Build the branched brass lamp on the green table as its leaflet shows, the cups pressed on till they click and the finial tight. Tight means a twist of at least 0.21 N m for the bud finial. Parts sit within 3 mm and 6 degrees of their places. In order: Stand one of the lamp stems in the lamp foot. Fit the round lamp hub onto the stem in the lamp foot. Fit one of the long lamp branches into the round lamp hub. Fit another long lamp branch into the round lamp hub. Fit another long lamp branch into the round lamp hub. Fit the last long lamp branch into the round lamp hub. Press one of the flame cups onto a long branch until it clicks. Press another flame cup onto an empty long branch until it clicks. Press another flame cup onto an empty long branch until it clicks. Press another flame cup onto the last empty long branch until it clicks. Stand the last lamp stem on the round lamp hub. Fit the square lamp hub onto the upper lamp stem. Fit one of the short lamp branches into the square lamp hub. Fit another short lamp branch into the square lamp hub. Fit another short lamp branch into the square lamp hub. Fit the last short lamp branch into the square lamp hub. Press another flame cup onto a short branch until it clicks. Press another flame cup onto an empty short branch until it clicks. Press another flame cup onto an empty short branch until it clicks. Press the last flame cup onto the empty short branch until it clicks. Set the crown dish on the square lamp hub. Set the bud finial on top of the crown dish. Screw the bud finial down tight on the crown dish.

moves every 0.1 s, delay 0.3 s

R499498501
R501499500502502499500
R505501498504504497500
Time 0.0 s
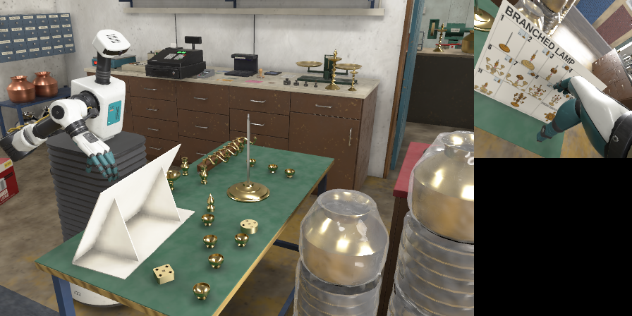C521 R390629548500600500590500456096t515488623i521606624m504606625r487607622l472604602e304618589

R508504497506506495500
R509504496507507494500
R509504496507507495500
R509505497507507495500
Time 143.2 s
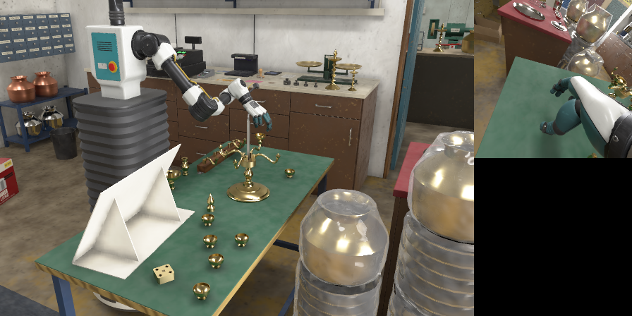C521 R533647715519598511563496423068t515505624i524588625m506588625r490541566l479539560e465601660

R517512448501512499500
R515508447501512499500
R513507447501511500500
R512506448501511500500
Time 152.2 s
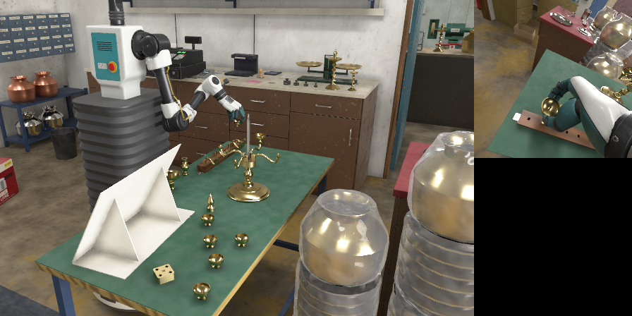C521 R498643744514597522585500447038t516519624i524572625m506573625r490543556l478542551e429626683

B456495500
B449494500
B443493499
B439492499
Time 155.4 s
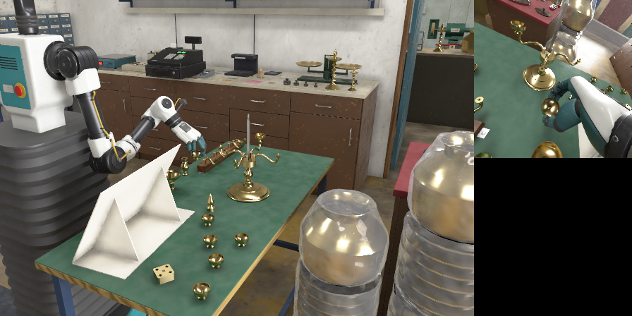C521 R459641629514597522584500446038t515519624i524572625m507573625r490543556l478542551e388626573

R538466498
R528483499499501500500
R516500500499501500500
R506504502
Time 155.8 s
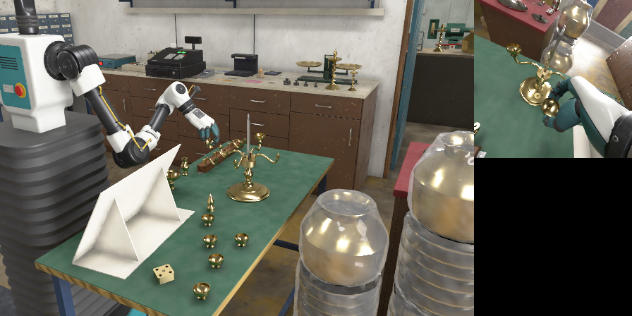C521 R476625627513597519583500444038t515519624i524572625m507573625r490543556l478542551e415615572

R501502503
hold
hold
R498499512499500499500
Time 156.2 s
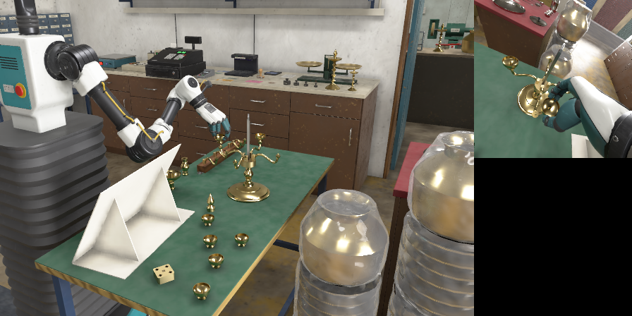C521 R482624626512598518582500443038t515519624i524572625m507573625r490543556l478542551e418613571

R496499521499500498500
R496504522498500497500
R497510517
R499511508
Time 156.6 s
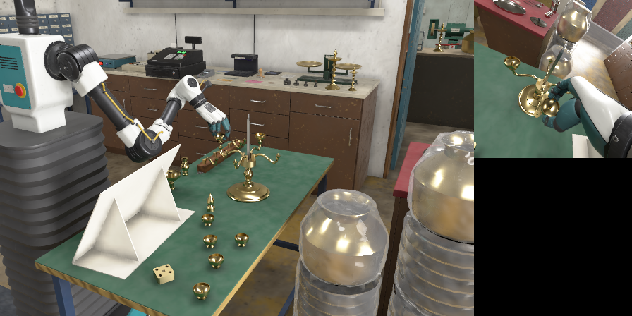C521 R482623628513598518582499443038t515519624i524572625m507573625r490543556l478542551e417614573

R501508502500500499500t502521495i499490498m499490497
R501507499
R500506500
R500505501
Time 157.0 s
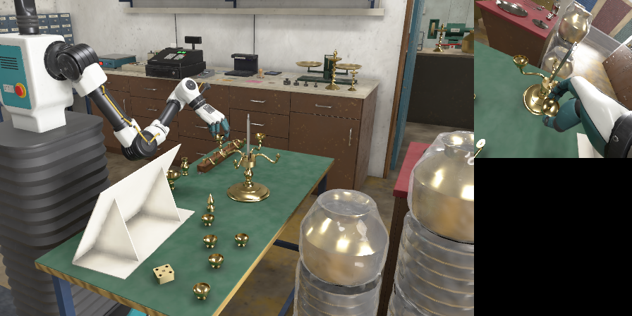C521 R482627633516597516582496443038t515519624i524572625m507573625r490543556l478542551e411617582

R499504502
R499503503
hold
hold
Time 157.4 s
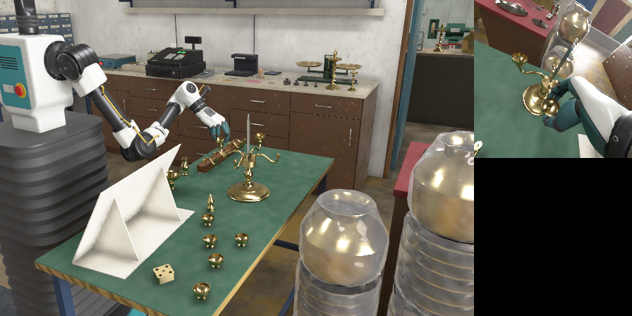C521 R482629632516597516582496443038t516519624i524572625m506573625r490543556l478542551e411618581

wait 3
R500501503
hold
R499501503
hold
hold
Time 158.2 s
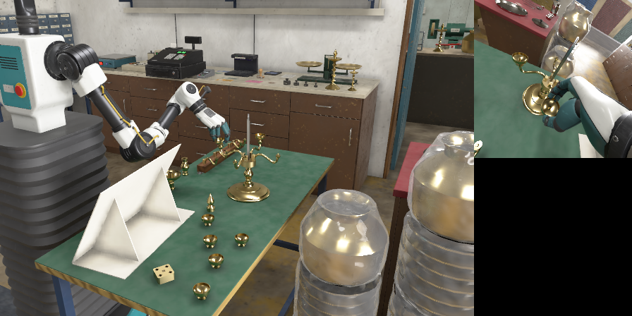C521 R482630633516597516582496443038t516519624i524572625m506573625r490543556l478542551e410618581

R499500501500498500500
R498501499500497500500
R498501498500497500500
R498502499500497500500
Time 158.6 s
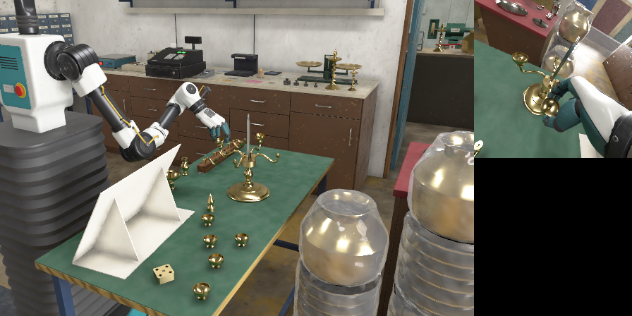C521 R482630633516597516582496443038t516519624i524572625m506573625r490543556l478542551e410618581

R499504500
R499507501
hold
R500504502
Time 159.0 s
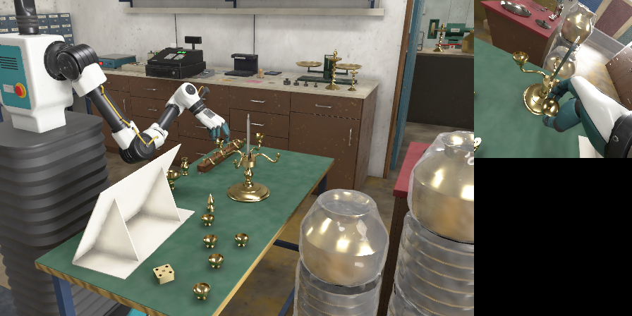C521 R481631632515597517585496447038t516519624i524572625m506573625r490543556l478542551e411618577

hold
hold
R500505502
hold
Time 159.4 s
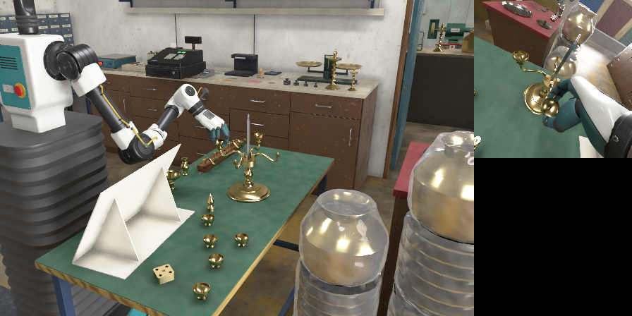C521 R481631632515597518585496448038t516519624i524571625m506572625r490543556l478542551e410618577

R500505501
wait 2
Rt500517497i499493499m500494499
Rt500506500i500498500m500498500
Rt500499500i500501500m500501500
Rt500497500i500503500m500503500
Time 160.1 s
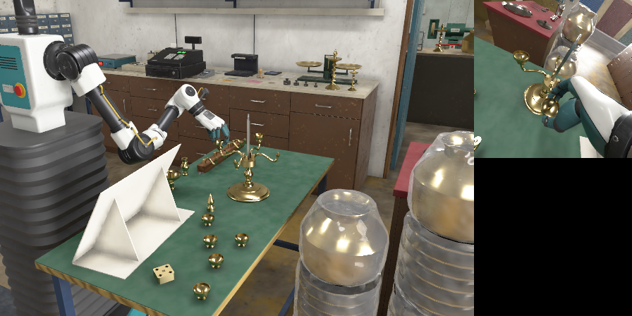C521 R481632632515597518585496448038t516518624i524571625m506571625r490543556l478542551e410618577

Rt500496500i500506500m500506500
Rt499488499i500516499m500514500r500500503l500498504
Rt499492500i500513500r500499504l500499503
Rm500508500r500498507l501498506
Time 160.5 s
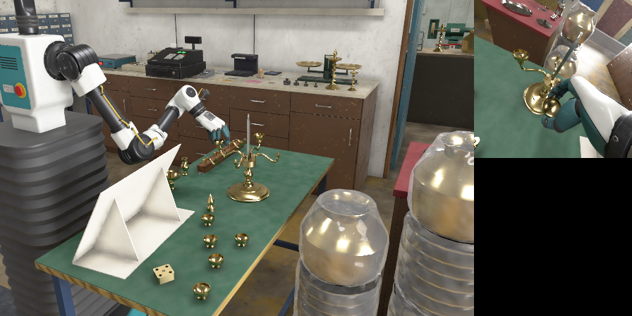C521 R481633632515597517585496447043t516516625i524573625m506573625r490543556l478542551e410618576

Rr500499504l501500503
Rr500501503l500500503
Rr500500502l500500502
Rr500500502
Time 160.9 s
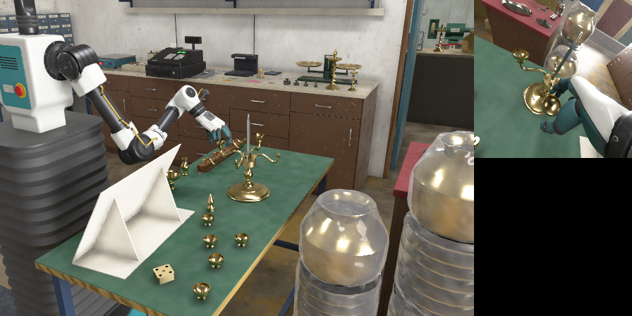C521 R481633631515597517585496447065t515507625i524587625m506586625r490541562l478540556e410618576

hold
Rr500500501l501500501
Rr500499501
R499499502t500498500i500501500m500502501
R497490500r500499501l500499501
R498481501499499500500m500502500
R508480510496493500500
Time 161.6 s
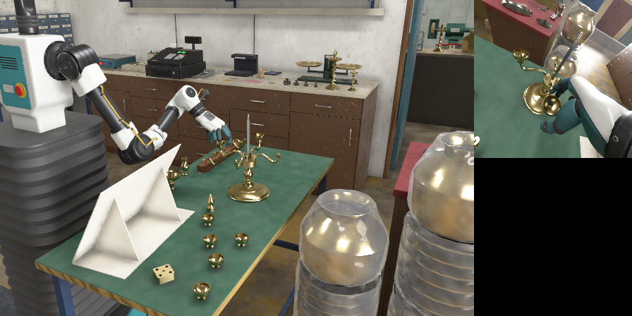C521 R481633632515597517585496447065t515507625i524587625m506586625r490541565l479540559e410618577

R520484520493486500500
R528486525491479500500
R531486525489475501500
R532484524489473501500
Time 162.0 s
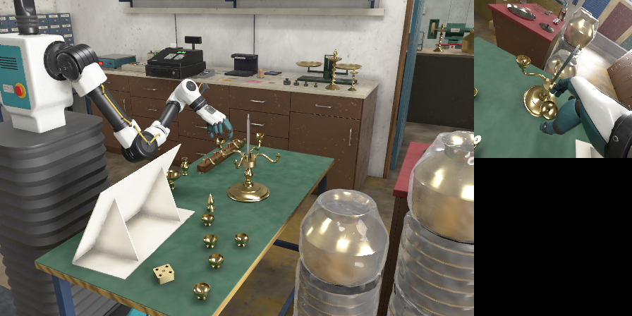C521 R483626633514598515589495454068t515505625i524588625m506588625r490540566l478539560e413617578

R532482523489473500500
R533481520489473498500
R535480518490474497500
R537478515493475496500
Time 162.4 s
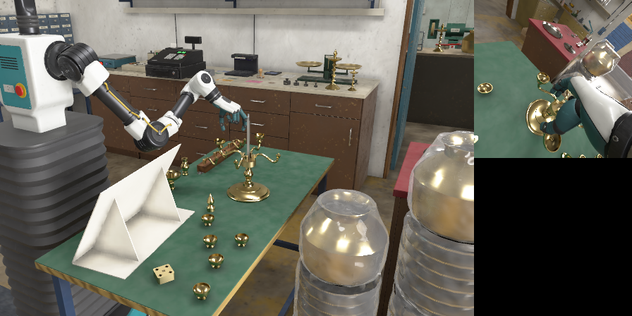C521 R497620642508600503599492490068t515505625i524588625m506588625r490540566l478539560e421610587

R538478511494475496500
R537483499493476496500
R533491486491477495500
R525501473487478496500
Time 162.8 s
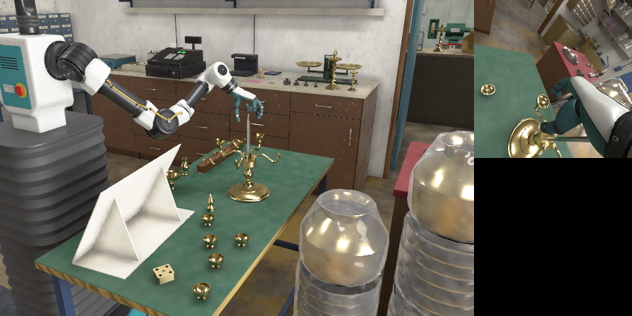C521 R515610649513599493594490533068t515505625i524588625m506588625r490540566l478539560e432598595

R515510464483480498500
R509513461482481498500
R507512461481480498500
R506509461480480500500
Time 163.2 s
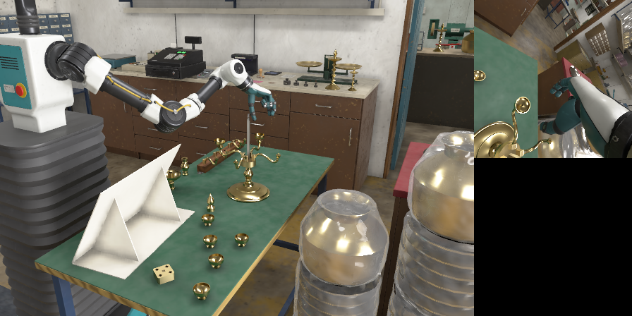C521 R525609640521596482580494559068t515505625i524588625m506588625r490540566l478539560e438593589

R504508461480481501500
R501510462480482503500
R498513462479482506500
R495515463480482508500
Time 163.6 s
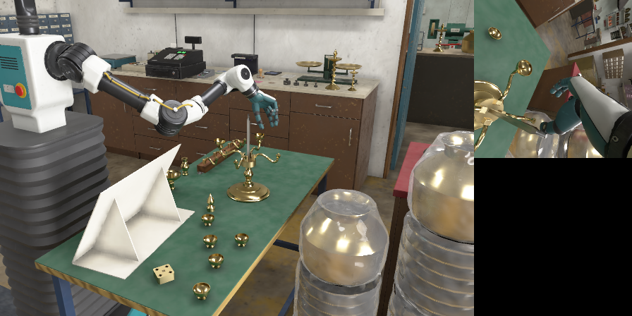C521 R529613621530588463560513579068t515505625i524588625m506588625r490540566l478539560e441589574

R494517463480483509500
R493516463481483510500
R491516463481482512500
R489516463482480513500
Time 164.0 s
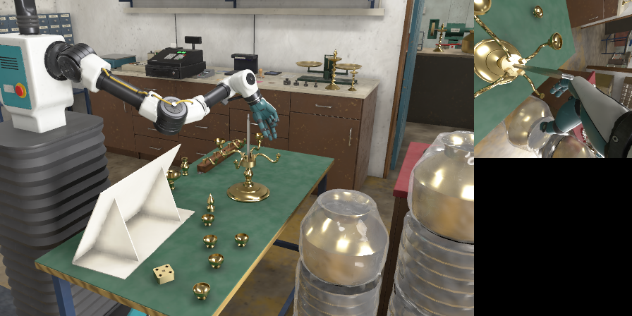C521 R528619604535578447535542584068t515505625i524588625m506588625r490540566l478539560e443584563

R487518465484479514500
R485519467486479514500
R483521468487479514500
R482522468488479514500
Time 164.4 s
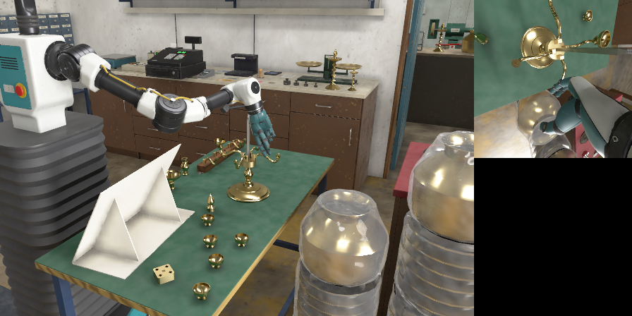C521 R525626587539568438502567574068t515505625i524588625m506588625r490540566l478539560e443580556

R481522469490479515500
R481521469491478516500
R479521469492478517500
R478521470493478517500
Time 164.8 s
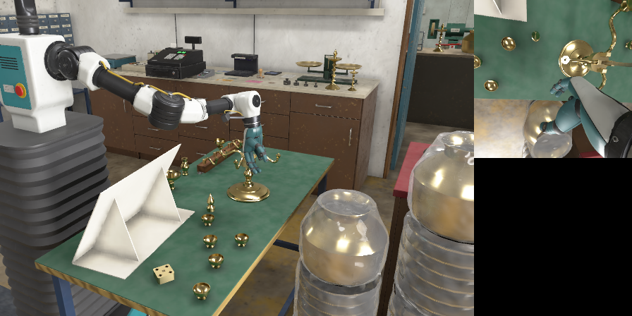C521 R517637572545566440461575553068t515505625i524588625m506588625r490540566l478539560e443574546

R477521471494479517500
R475521471495479517500
R474520471496479518500
R473518472498480518500
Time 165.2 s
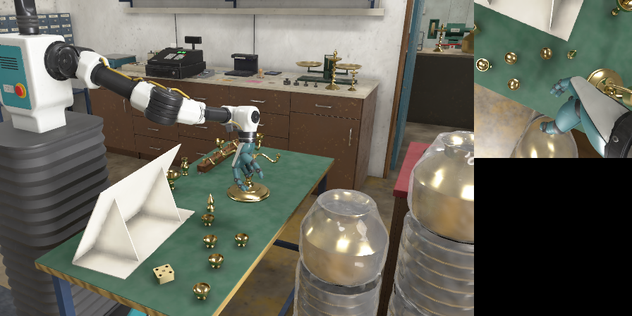C521 R510646561547571447433567530068t515505625i524588625m506588625r490540566l478539560e442571542

R471518471499480519500
R471514471499480519500
R469512471500481520500
R468510472501482520500
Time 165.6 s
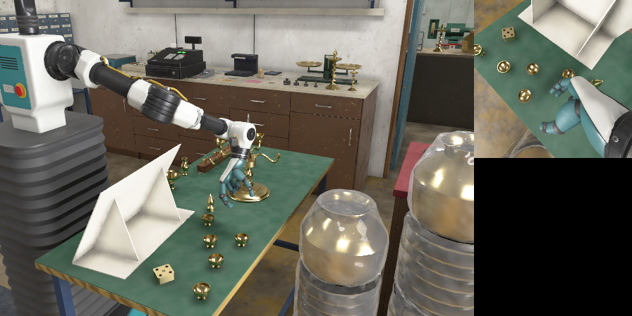C521 R500656549542581458412547503068t515505625i524588625m506588625r490540566l478539560e441569538

R467509471502483520500
R468506473502485519500
R471504476503487517500
R480503483502491512500
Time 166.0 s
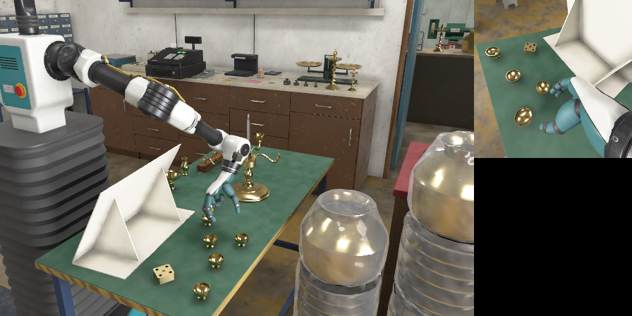C521 R485664536524592470405516474068t515505625i524588625m506588625r490540566l478539560e440565534

R489502491501496506500
R494501497500499502500
hold
R497496500500500500500
